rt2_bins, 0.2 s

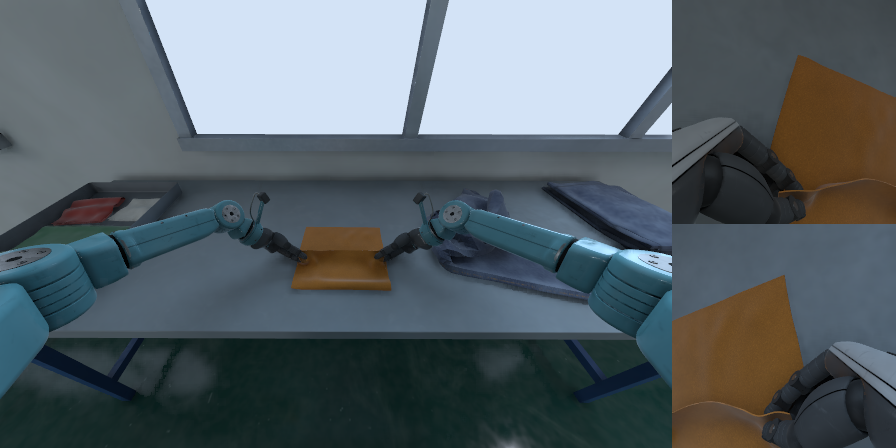R 600 -120 33, -27 89 -37, 57 -17 -81, 0, tips 16 40 124, 22 55 126, 4 53 125. L 601 93 34, -28 -89 -37, -56 -16 81, 0, tips 15 -39 124, 21 -54 126, 5 -53 125. Base. Head 0 40. Camera 182 0 501, 77 0 -64, 0 -100 0

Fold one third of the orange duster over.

0 127 128 130 128 128 128 231 127 125 128 128 131 128 127 131 128 127 128 130 128 128 128 231 128 130 128 128 125 127 128 125 128 128 128 128 128 128
